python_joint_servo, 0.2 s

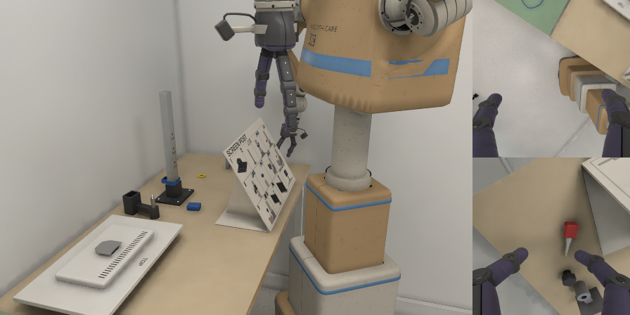R joints 1 68 -121 72 38 -14 68, -26 -581 833, 19 -11 -98, 86 49 11, 60, tips 0 -39 146, 0 38 146. L joints -27 146 27 113 -55 38 -117, 351 347 1290, 0 0 -100, 0 -100 0, 126, tips 0 75 146, 0 -74 147. Torso joints 728. Base. Camera 558 925 1447, -23 -91 -36, -97 25 -3
right.servo_j([0.012, 1.186, -2.108, 1.261, 0.664, -0.248, 1.193])
right.gripper.move(0.060)
right.move_thumb(0.000, -0.039, 0.146)
right.move_index(0.000, 0.038, 0.146)
left.servo_j([-0.464, 2.554, 0.476, 1.978, -0.961, 0.664, -2.043])
left.gripper.move(0.126)
left.move_thumb(0.000, 0.075, 0.146)
left.move_index(0.000, -0.074, 0.147)
torso.move(0.728)
base.move(0.000, 0.000, 0.000)

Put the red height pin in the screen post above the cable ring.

right.servo_j([0.019, 1.175, -2.105, 1.251, 0.645, -0.254, 1.189])
right.gripper.move(0.050)
right.move_thumb(0.000, -0.034, 0.146)
right.move_index(0.000, 0.033, 0.146)
